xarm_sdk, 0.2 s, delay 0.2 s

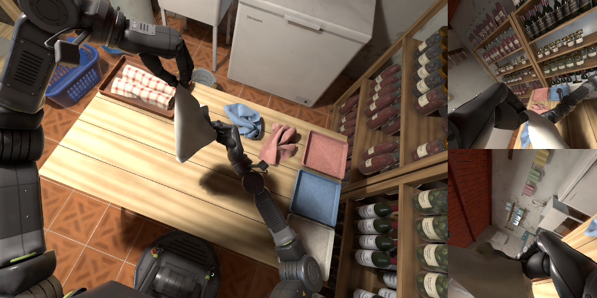R 549 54 276, -6 96 26, 100 6 -1, 0, tips 15 39 125, 23 48 125, 5 48 126, -13 47 122, -28 49 109. L 511 103 491, 2 -38 -93, -50 80 -33, 0, tips 14 -40 125, 17 -52 126, 4 -47 126, -13 -47 122, -27 -49 109. Base. Camera 251 -48 858, 39 5 -92, 34 -93 9
right.set_servo_cartesian([548.6, 54.2, 275.7, -2.0, -75.1, -84.5])
right.set_gripper_position(0)
right.move_thumb(15.0, 39.2, 125.2)
right.move_index(23.1, 48.4, 125.1)
right.move_middle(4.7, 48.0, 126.1)
right.move_ring(-12.7, 47.0, 121.9)
right.move_little(-28.1, 49.4, 108.9)
left.set_servo_cartesian([510.9, 103.2, 490.9, -160.2, -10.2, -151.4])
left.set_gripper_position(0)
left.move_thumb(14.4, -39.8, 124.7)
left.move_index(16.9, -51.9, 125.8)
left.move_middle(4.3, -47.5, 125.7)
left.move_ring(-12.8, -46.5, 121.9)
left.move_little(-27.4, -49.1, 109.4)
base.move(0.0, 0.0, 0.0)

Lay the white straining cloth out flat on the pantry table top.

right.set_servo_cartesian([565.5, 40.2, 285.5, -1.9, -80.0, -84.6])
right.move_thumb(16.6, 60.5, 116.8)
right.move_index(19.9, 37.1, 120.6)
right.move_middle(4.9, 41.8, 122.5)
right.move_ring(-12.7, 46.9, 121.9)
right.move_little(-28.0, 49.4, 108.9)
left.set_servo_cartesian([512.8, 106.3, 485.5, -160.2, -9.8, -145.2])
left.move_thumb(17.7, -63.9, 114.3)
left.move_index(19.3, -36.7, 120.3)
left.move_middle(4.9, -41.0, 122.2)
left.move_ring(-12.8, -47.2, 121.8)
left.move_little(-27.5, -49.1, 109.4)
base.move(0.0, 0.1, 0.0)
